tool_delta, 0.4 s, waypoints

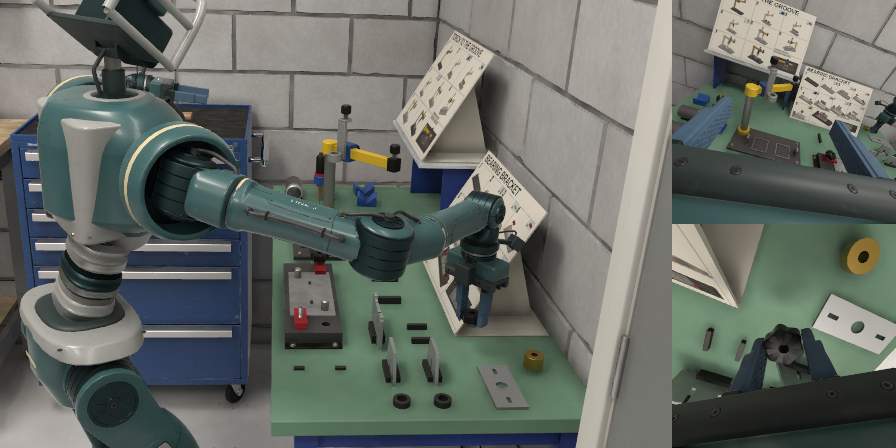R 279 666 1267, 1 100 -1, 66 -1 -75, 39. L -302 393 1818, 99 12 11, 12 -8 -99, 110. Base. Camera 750, 1 36 93, 100 -4 0

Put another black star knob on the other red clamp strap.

R420470480501500420461 L500500500 B500501500
